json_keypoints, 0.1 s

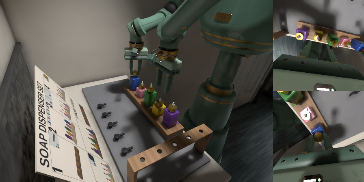R 335 -257 148, 0 1 -100, 94 -34 0, 29. L 333 -34 185, 0 0 -100, 0 -100 0, 45. Base. Camera 687 368 493, -42 -73 -54, -88 48 4
{"right": {"points": [335.0, -257.6, 268.1, 311.8, -248.6, 148.2, 357.6, -265.3, 148.0]}, "left": {"points": [333.3, -34.4, 305.2, 333.2, -66.4, 185.0, 333.2, -1.3, 185.3]}, "base": [0.0, 0.0, 0.000]}

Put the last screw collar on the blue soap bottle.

{"right": {"points": [335.2, -257.7, 262.7, 325.6, -253.6, 142.8, 344.4, -260.5, 142.7]}, "left": {"points": [333.3, -34.5, 305.2, 333.2, -66.5, 185.0, 333.2, -1.4, 185.3]}, "base": [0.2, 0.2, 0.000]}
